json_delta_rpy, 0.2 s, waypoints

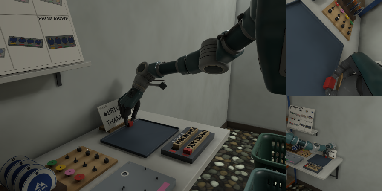R 598 -359 29, 17 -2 -98, 12 99 0, 9, tips 15 29 124, 15 64 125, 6 44 66, -10 41 58, -21 39 53. Base. Camera 87 390 412, 49 -83 -29, -87 -50 -3

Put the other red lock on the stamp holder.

{"arm": {"position": {"x": -0.7, "y": -1.0, "z": 10.8}, "grip": 0.00, "thumb": {"thumb_x": 0.8, "thumb_y": 9.7, "thumb_z": -2.5}, "index": {"index_x": 1.5, "index_y": -9.7, "index_z": -2.6}, "middle": {"middle_x": 0.0, "middle_y": 0.0, "middle_z": -1.9}, "ring": {"ring_x": -0.1, "ring_y": 0.3, "ring_z": -0.7}, "little": {"little_x": 0.0, "little_y": 1.0, "little_z": -1.3}}, "base": {"forward": -0.1, "left": 0.1, "turn_left": 0.0}}
